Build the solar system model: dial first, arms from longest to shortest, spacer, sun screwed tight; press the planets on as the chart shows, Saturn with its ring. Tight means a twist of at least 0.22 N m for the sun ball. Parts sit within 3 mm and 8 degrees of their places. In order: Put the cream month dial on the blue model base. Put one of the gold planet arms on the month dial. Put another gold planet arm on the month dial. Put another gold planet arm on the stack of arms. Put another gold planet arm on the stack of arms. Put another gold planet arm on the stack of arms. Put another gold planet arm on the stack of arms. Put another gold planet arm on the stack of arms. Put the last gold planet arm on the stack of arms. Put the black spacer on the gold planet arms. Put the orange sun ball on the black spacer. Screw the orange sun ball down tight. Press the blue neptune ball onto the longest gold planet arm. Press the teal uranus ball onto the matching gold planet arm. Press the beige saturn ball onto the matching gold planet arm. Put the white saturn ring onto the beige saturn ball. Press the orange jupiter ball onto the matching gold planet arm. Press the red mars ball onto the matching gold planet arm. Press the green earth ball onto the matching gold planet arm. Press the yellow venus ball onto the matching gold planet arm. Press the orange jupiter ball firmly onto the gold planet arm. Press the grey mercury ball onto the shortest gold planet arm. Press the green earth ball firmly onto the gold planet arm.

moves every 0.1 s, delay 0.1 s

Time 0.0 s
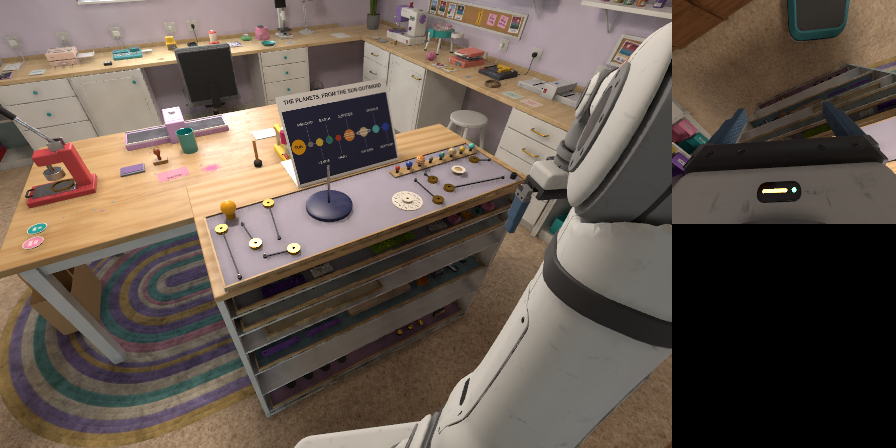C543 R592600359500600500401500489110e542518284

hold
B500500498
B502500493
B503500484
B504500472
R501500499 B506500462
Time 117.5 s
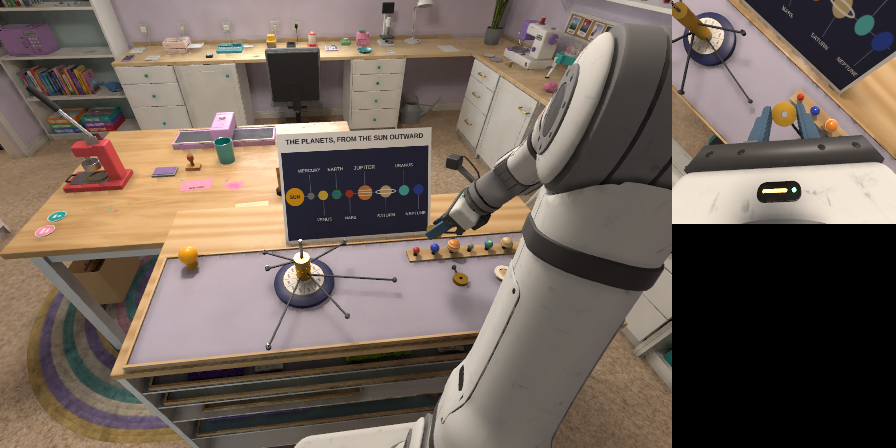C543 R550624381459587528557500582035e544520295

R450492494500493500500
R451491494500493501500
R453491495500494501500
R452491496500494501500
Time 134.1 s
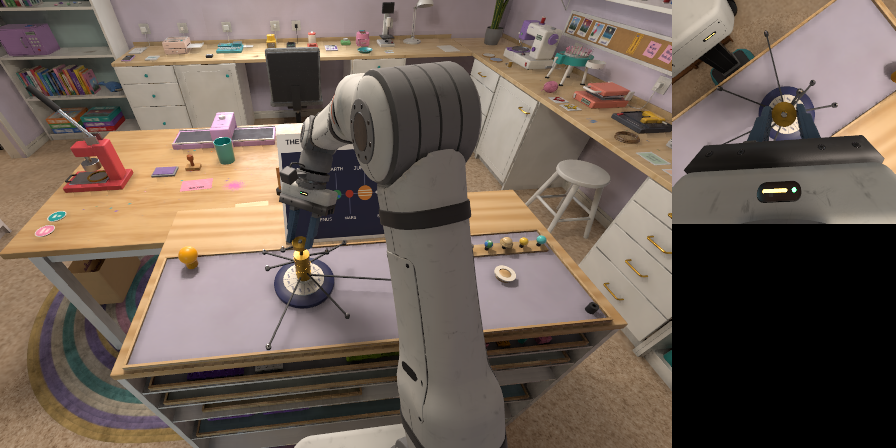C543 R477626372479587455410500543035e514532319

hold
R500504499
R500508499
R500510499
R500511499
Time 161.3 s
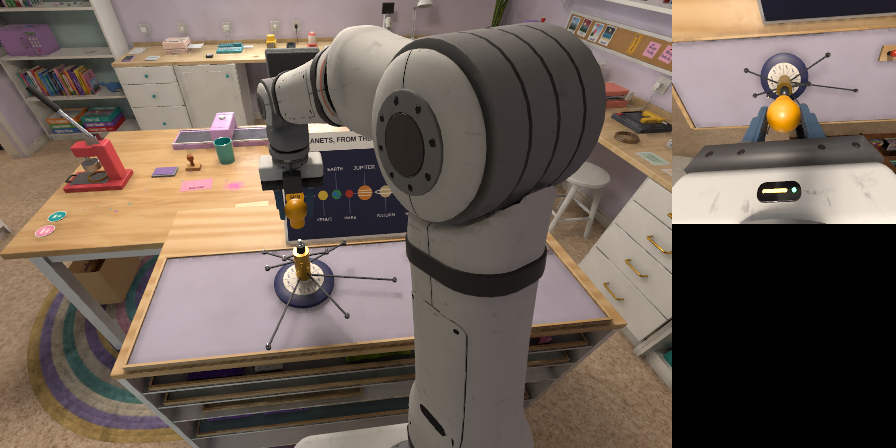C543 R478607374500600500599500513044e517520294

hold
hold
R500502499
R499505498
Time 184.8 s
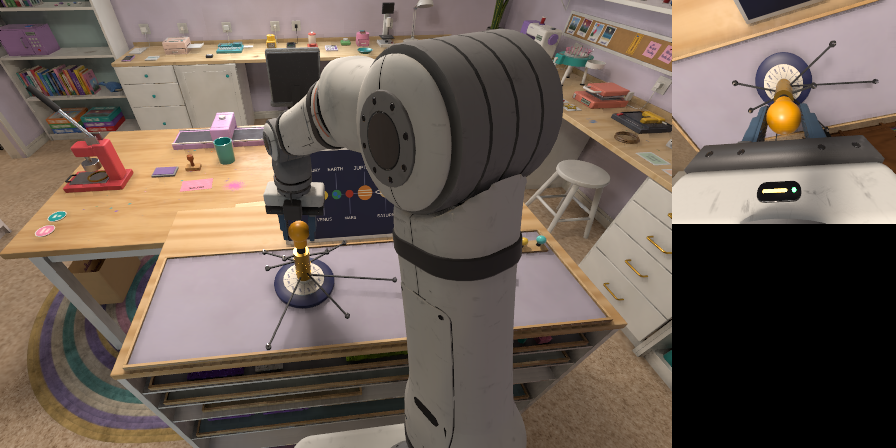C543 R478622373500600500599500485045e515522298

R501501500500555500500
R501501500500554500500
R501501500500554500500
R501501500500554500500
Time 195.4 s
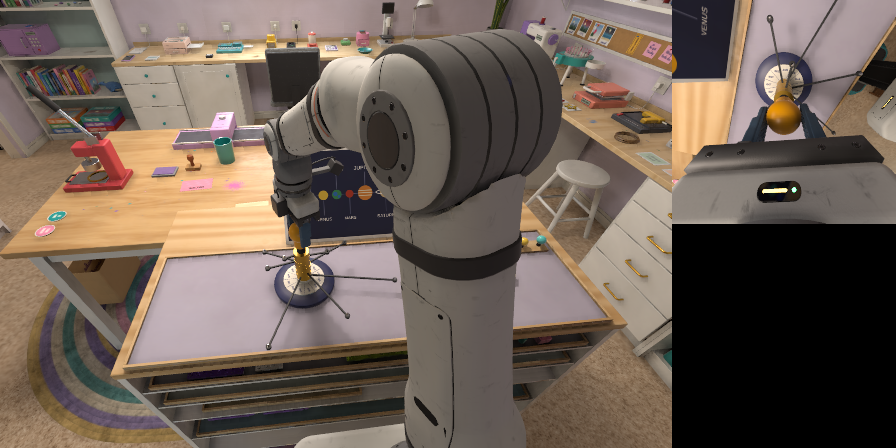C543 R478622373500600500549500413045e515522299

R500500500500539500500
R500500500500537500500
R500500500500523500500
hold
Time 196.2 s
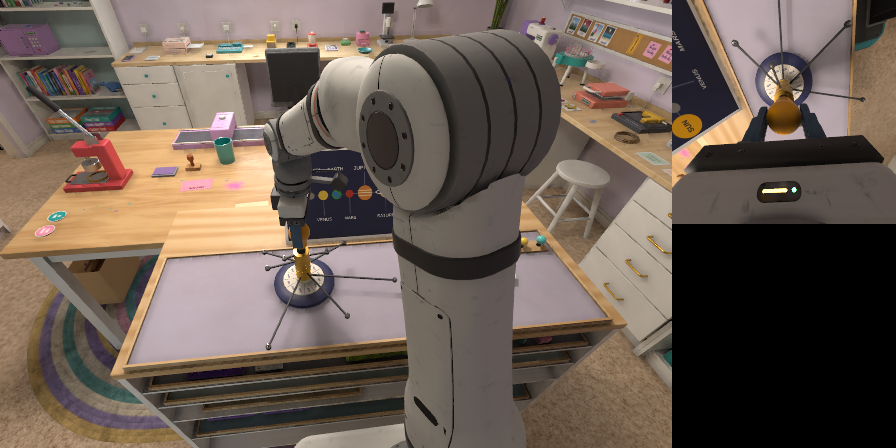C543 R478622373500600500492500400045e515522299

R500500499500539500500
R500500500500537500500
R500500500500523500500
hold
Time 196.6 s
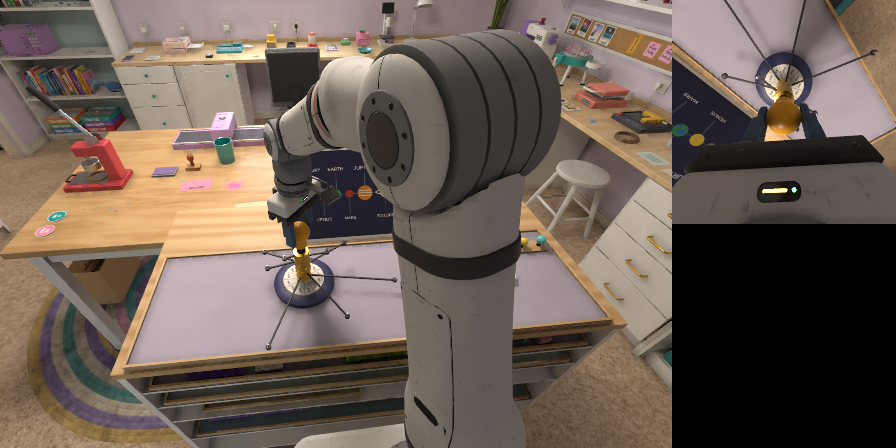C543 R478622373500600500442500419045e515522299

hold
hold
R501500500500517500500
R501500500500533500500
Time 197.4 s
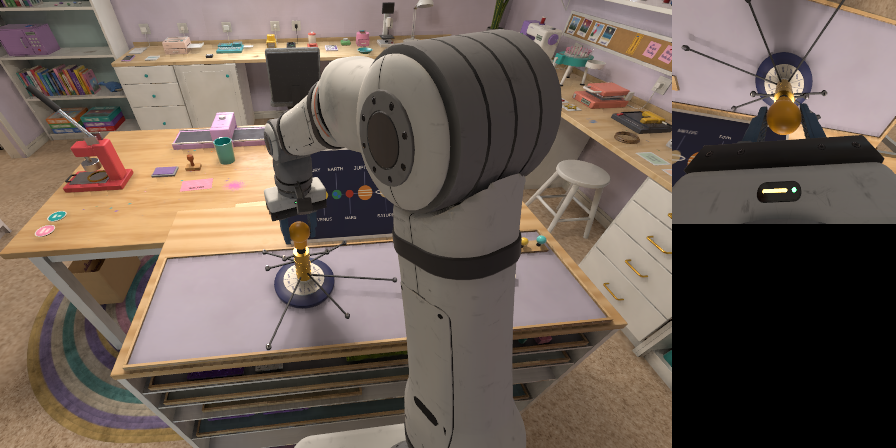C543 R478622373500600500406500466045e515522299

hold
hold
R501500499500517500500
R501500499500533500500
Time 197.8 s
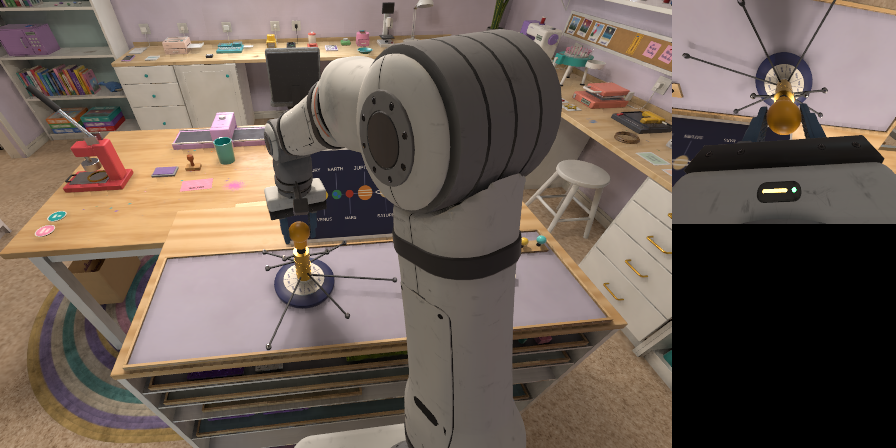C543 R478622373500600500404500472045e515522299

R501500500500539500500
R501500500500537500500
R501500500500523500500
hold
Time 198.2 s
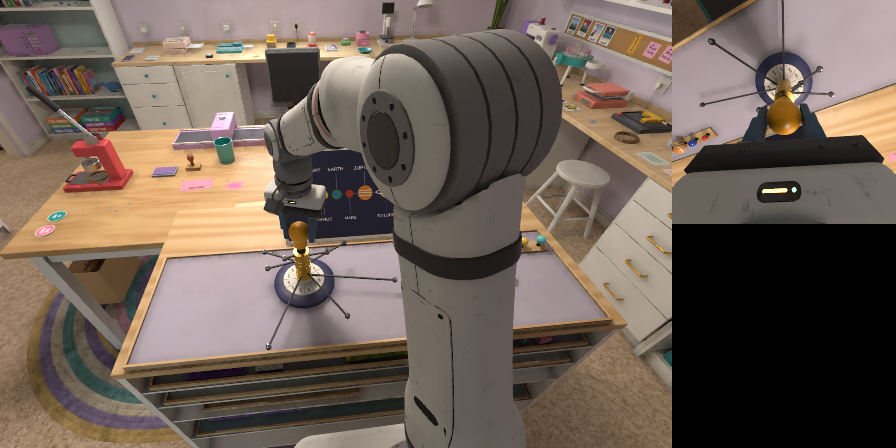C543 R478622373500600500403500525045e515522299

hold
hold
R501500500500516500500
R501500500500533500500
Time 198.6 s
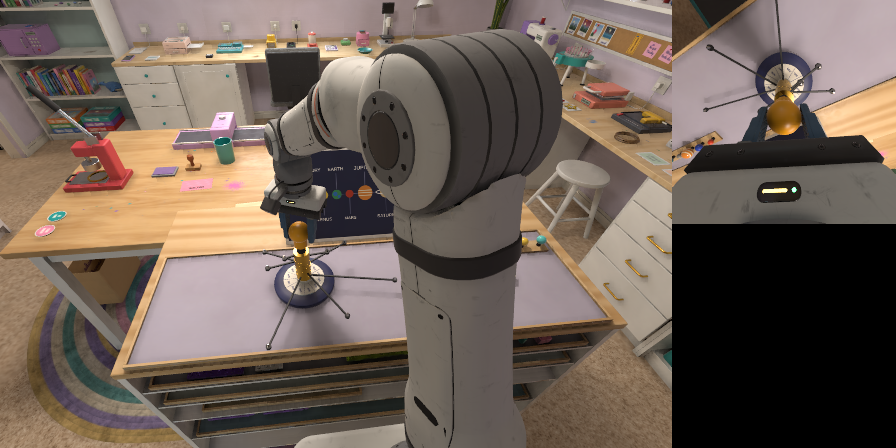C543 R478622373500600500405500531045e515522299

R501500500500539500500
R501499499500537500500
R501499499500523500500
hold
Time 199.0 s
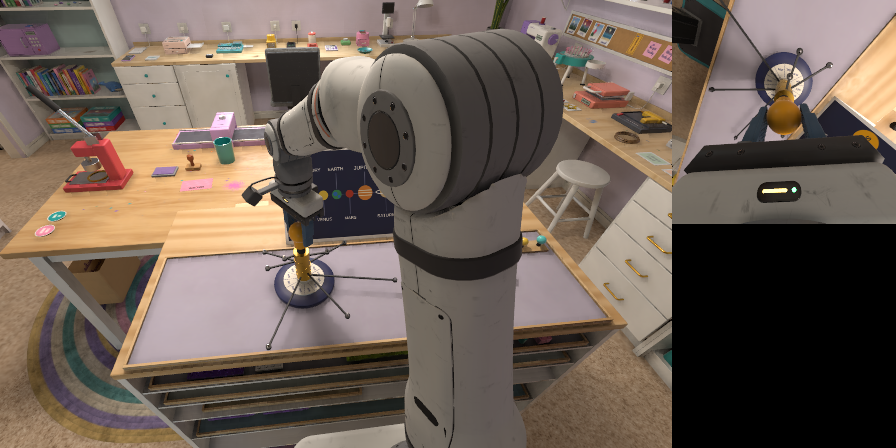C543 R478622373500600500434500575045e515522298

hold
R501499499500500500500
hold
R501499499500502500500
R501499499500516500500
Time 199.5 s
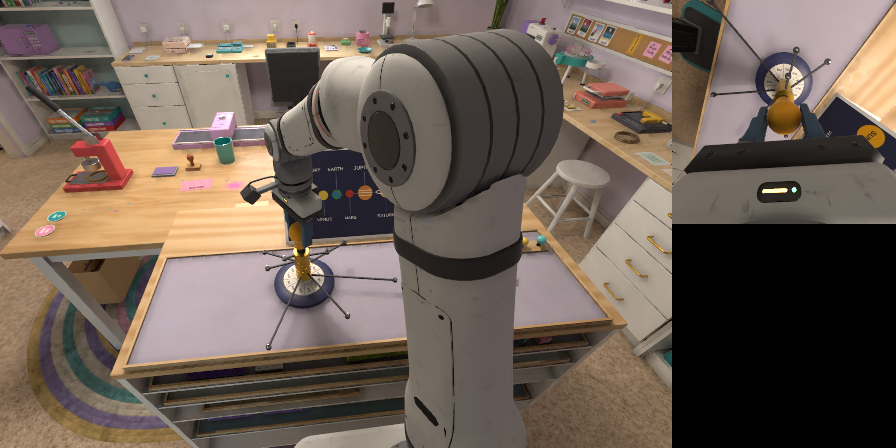C543 R478622373500600500437500578045e515522298

R500499499500531500500
R500499499500538500500
R500499500500537500500
R500499500500523500500
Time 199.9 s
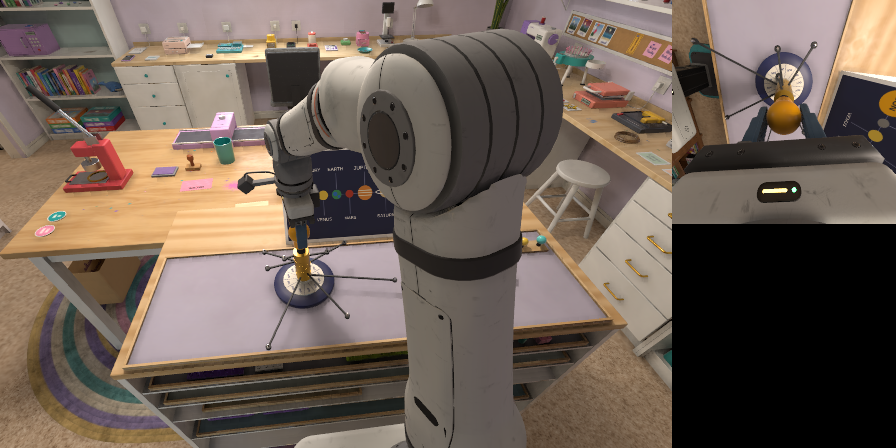C543 R478622373500600500477500597045e515522298

R500499500500508500500
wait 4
R500498499
hold
hold
R500498500500516500500
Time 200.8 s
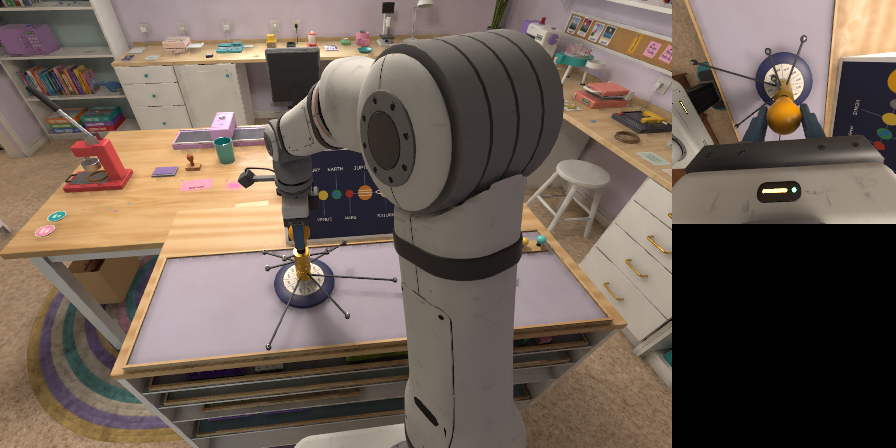C543 R478622373500600500491500600045e515522298

R500498500500533500500
R500498500500539500500
R500498500500537500500
R500498500500523500500
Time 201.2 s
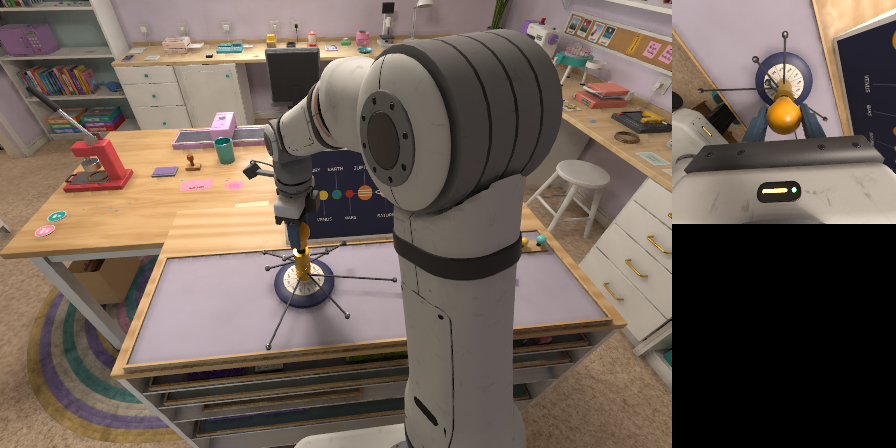C543 R478622373500600500530500595045e515522299

R500498500500508500500
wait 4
R500497500
hold
hold
R500497500500500500510
hold
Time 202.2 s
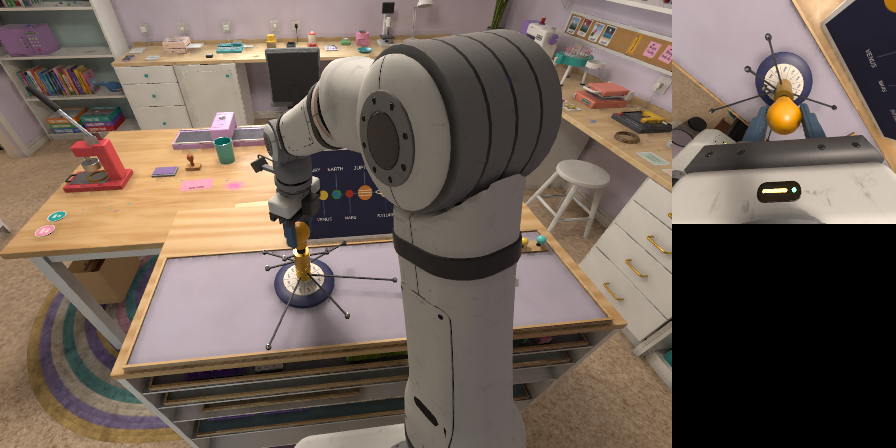C543 R478622373500600500549500587045e515522299

hold
hold
hold
hold
R501500499500488500500
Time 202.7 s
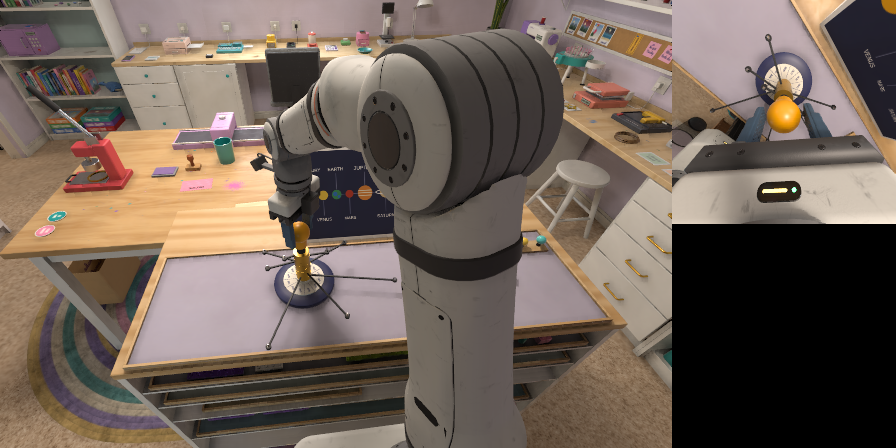C543 R478621373500600500549500587055e515522298

R500500499500468500500
R500500500500454500500
R500500500500450500500
R501500500500449500500
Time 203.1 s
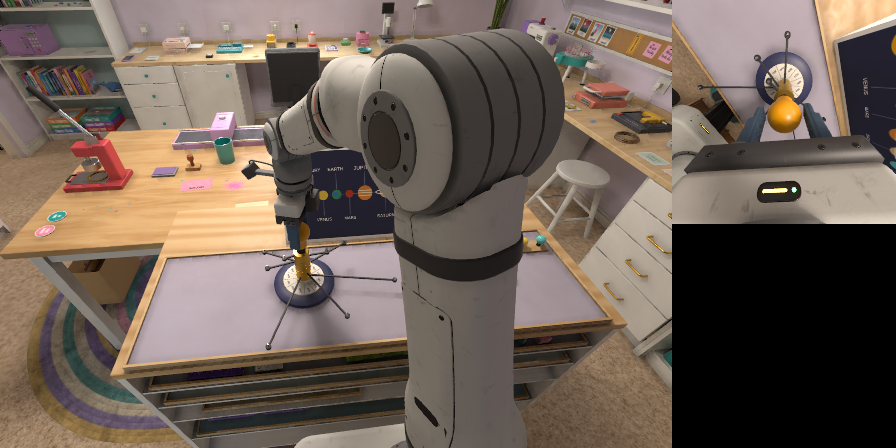C543 R478621373500600500509500600055e515522298

R500500500500449500500
R500500500500450500500
R500500500500449500500
R500500500500449500500
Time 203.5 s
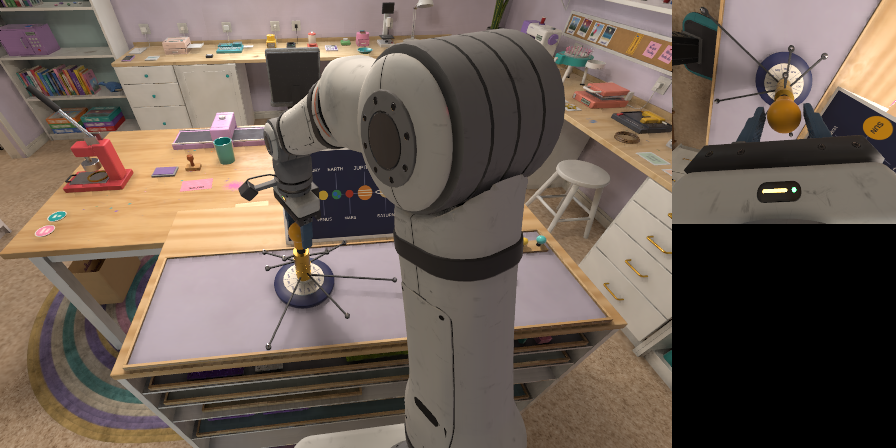C543 R478621373500600500438500578055e515522298

R500499500500449500500
R500499500500449499500
R500500500500450499500
R500500499500450500500
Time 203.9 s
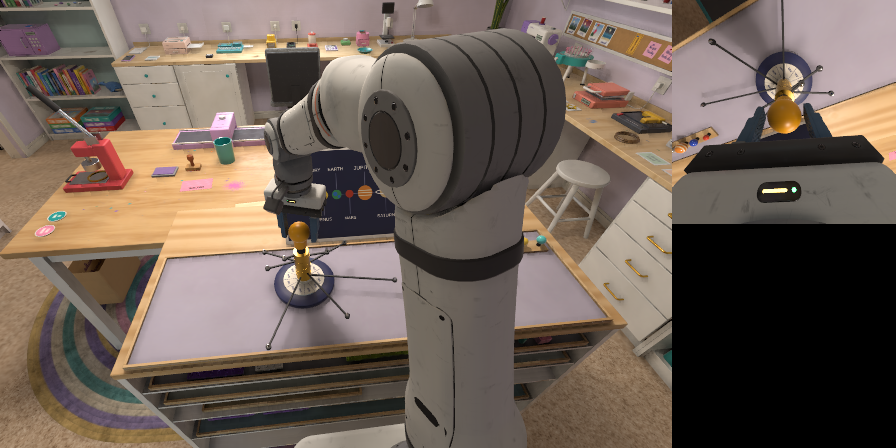C543 R478621373500600500401500512055e515522298

R500500499500449500500
R500499500500449500500
R500500500500449500500
R500500500500449500500
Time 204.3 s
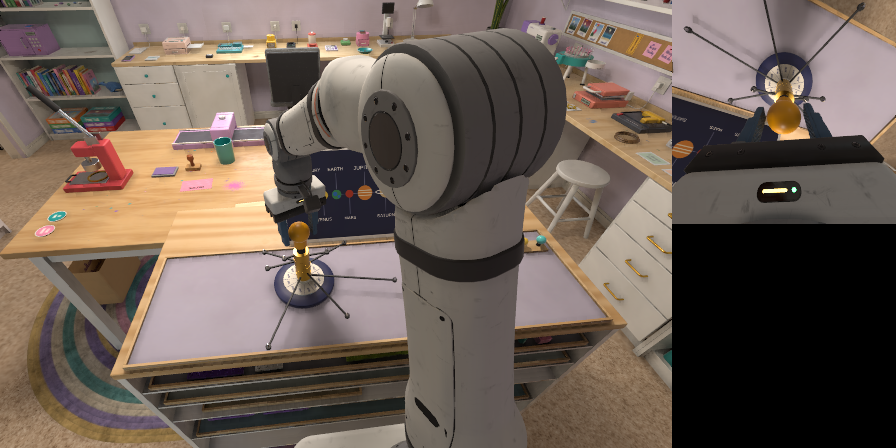C543 R478621373500600501420500440055e515522298

R500500500500449499500
R500500500500450499500
R500500500500450500500
R501499500500449500500
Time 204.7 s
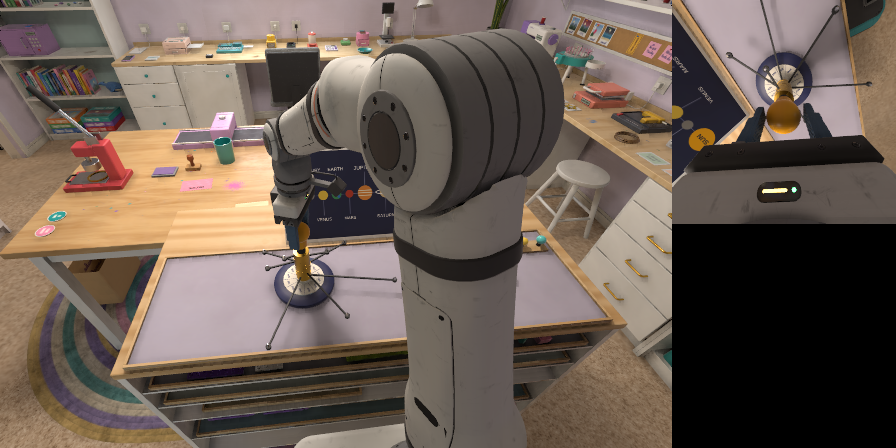C543 R478622373500600500485500401055e515522298

R500499500500449500500
R499500500500449500500
R499501500500449500500
R500500500500449500500
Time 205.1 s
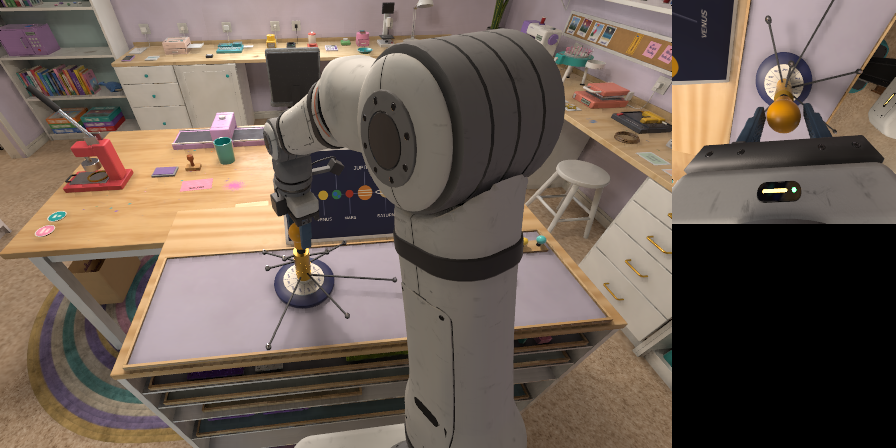C543 R478621373500600500558500419055e515522298

R500500500500449500500
R500500500500450500500
R501500500500450500500
R501499500500461500500
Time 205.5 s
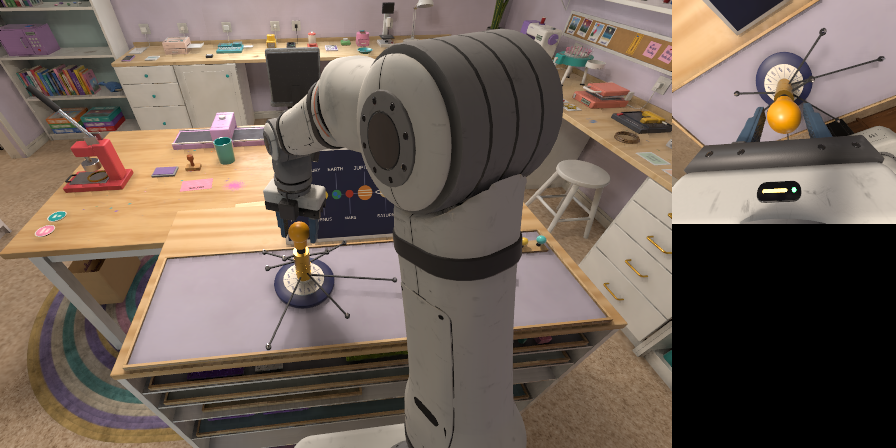C543 R478622373500600500598500482055e515522298

R500499500500481500500
hold
hold
hold
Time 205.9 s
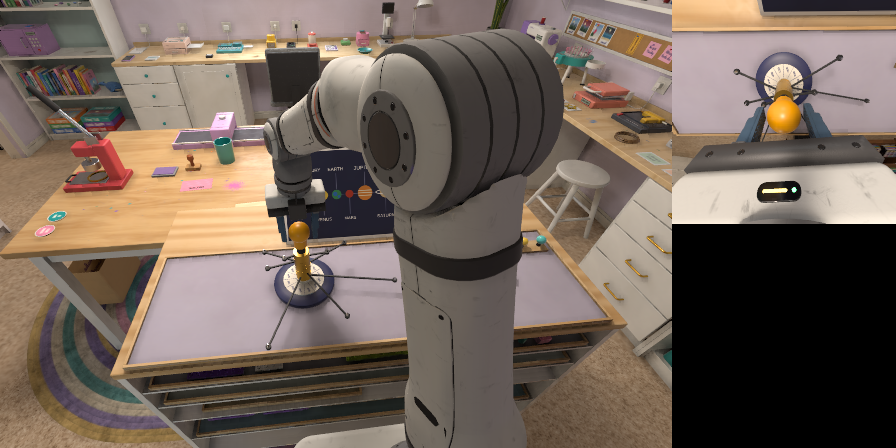C543 R478621373500600500598500518055e515522298

hold
hold
R500502499
hold
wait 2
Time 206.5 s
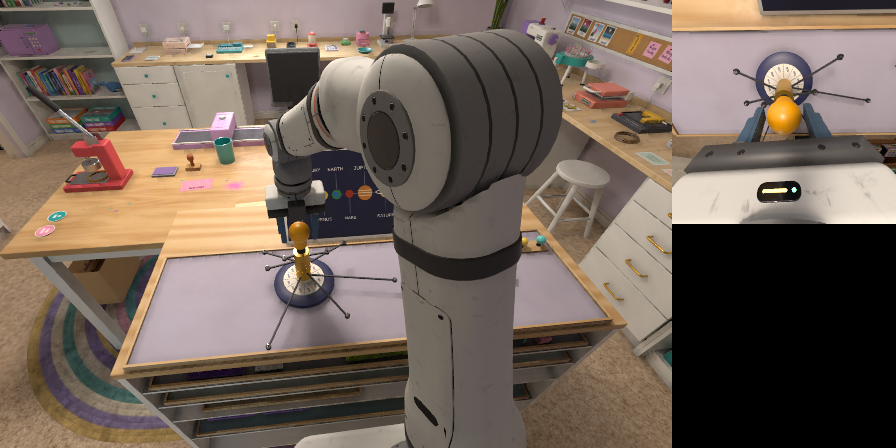C543 R478622373500600500598500518055e515522299

R501500500500500500497
hold
R500500500500500500497
hold
R500499500500500500497
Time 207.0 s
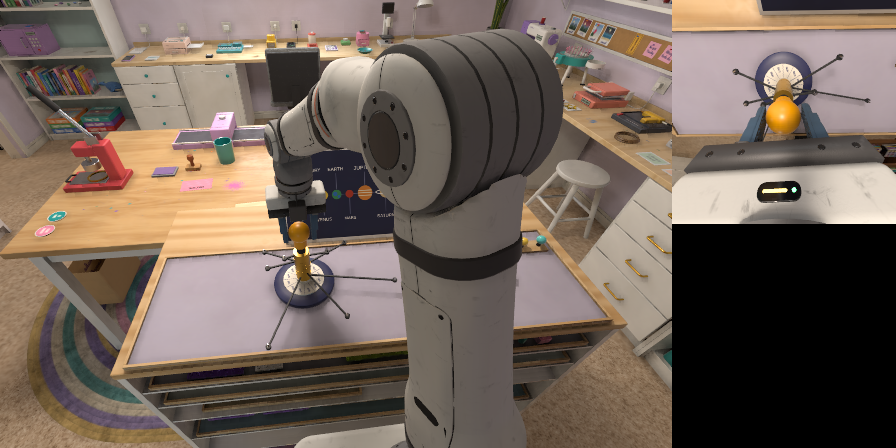C543 R478622373500600500598500518050e515522299

hold
R500500500500500500497
R500500500
R500500500500500500497
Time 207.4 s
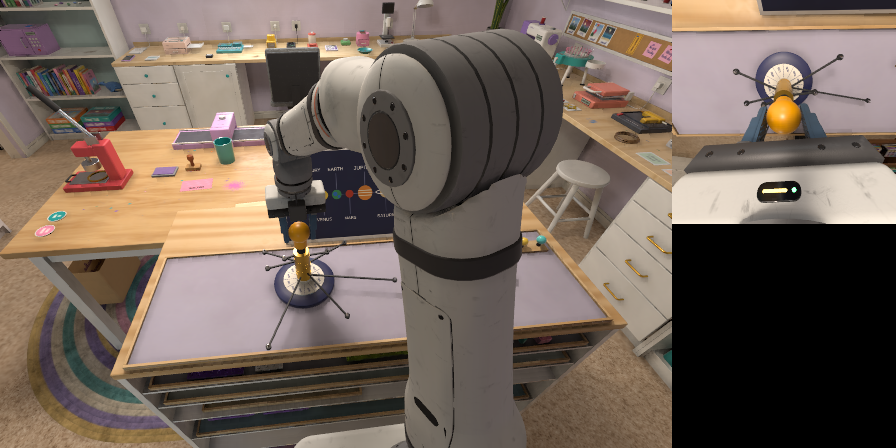C543 R478622373500600500598500518045e515522299

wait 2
R500501500
R500502500500512500500
R500501500500533500500
R500501500500548500500
R500501500500552500500
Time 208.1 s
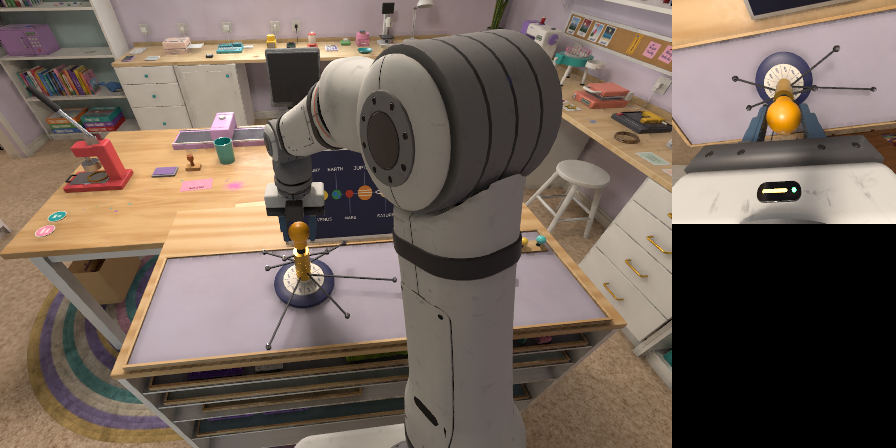C543 R478622373500600500600500495045e515522299

R501501500500553500500
R501501500500554500500
R501501500500542500500
R501501500500520500500
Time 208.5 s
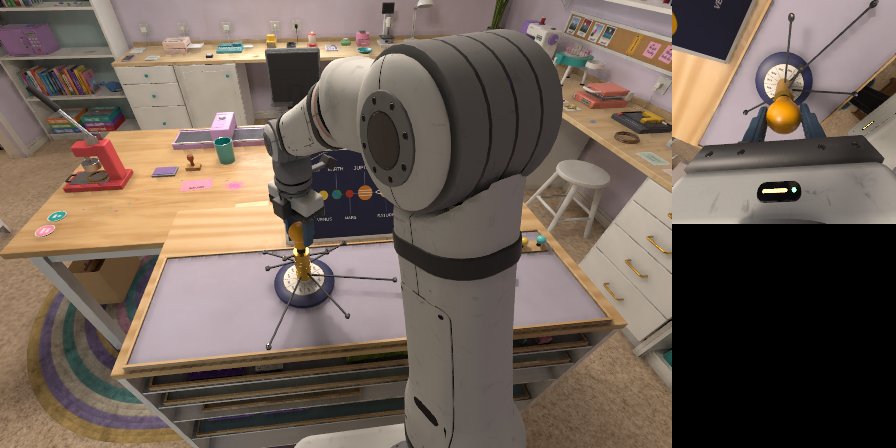C543 R478622373500600500566500425045e515522299

hold
hold
R501501500500522500500
R501501500500544500500
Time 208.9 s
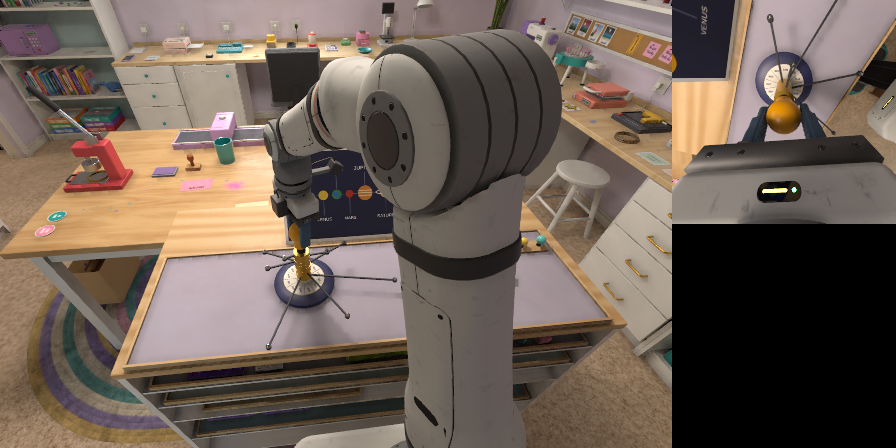C543 R478622373500600500552500415045e515522299

R501501500500552500500
R501501499500550500500
R501501499500532500500
hold
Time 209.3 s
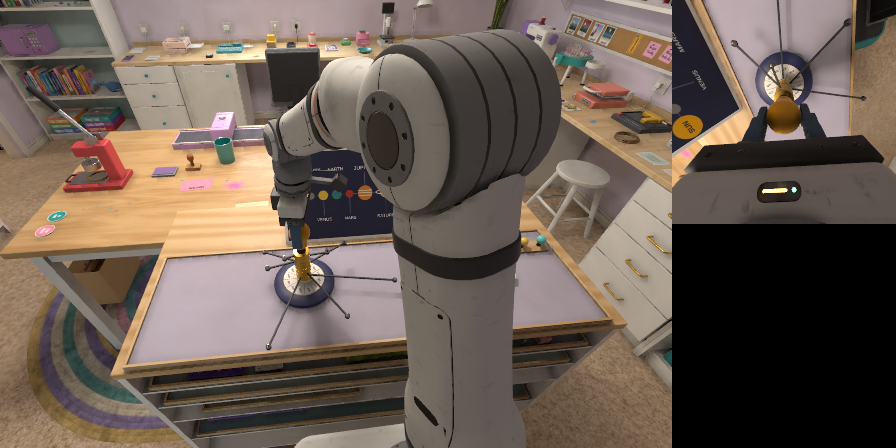C543 R478622373500600500485500401045e515522299

hold
hold
R501500499500522500500
R501500499500545500500
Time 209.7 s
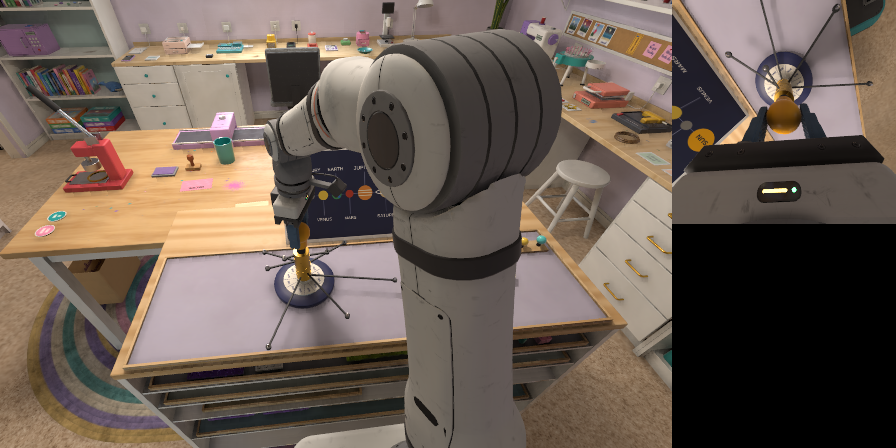C543 R478622373500600500476500403045e515522299

R501500498500553500500
R501500498500550500500
R501500498500531500500
R501500498500511500500
